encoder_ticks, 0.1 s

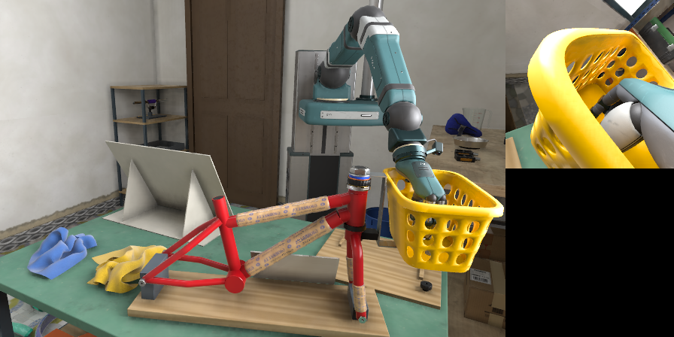R joints -2 62 73 8 0, 767 37 935, 0 0 -100, 100 3 0, 15, tips 15 25 125, 17 66 126, 7 45 70. Torso joints 756. Base. Camera 1439 -322 1234, -97 2 -26, 2 100 2
2028,2752,2880,2138,2048,15,15,25,125,17,66,126,7,45,70,756,0,0,2048

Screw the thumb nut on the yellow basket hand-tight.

2028,2752,2880,2139,2048,10,0,30,125,30,61,126,7,45,69,756,0,0,2048
